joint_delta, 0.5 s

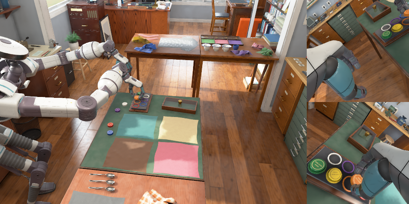R joints 114 7 -77 75 41 -93 80, 892 130 884, -1 0 -100, 95 -32 -1, 30, tips 21 32 153, 30 82 154, 6 83 155. L joints 91 63 -41 90 75 -71 -1, 820 470 925, 0 1 -100, -94 33 0, 54, tips 22 -21 154, 30 -95 155, 6 -96 154. Torso joints 326. Base. Camera 741 -1430 1849, 15 82 -55, 98 -18 0

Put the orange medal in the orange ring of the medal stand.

R483491493484481521506485t501511498i500493498m500496499 L499500500500501501500501t500500500i500500500m500500500
